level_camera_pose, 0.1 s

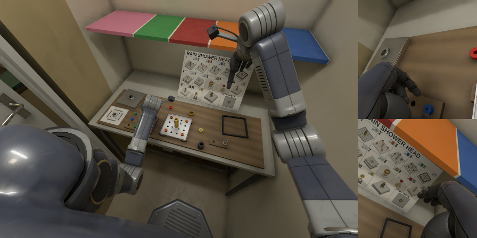R 201 317 445, 0 100 0, 39 0 92, 96, tips 15 -12 123, 21 106 124, 4 106 125, -13 107 122, -28 104 102. L -152 630 511, -1 100 0, 45 0 -89, 18, tips 15 -23 125, 16 -70 125, 6 -43 74, -10 -40 66, -21 -39 59. Camera 689, 0 80 61, 100 0 0
R550579361500600500539500592096t500500500i500500500m500500500r500500500l500500500 L462658378499600500545500411018t500500500i500500500m500500500r500500500l500500500

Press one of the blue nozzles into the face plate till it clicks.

L462659377
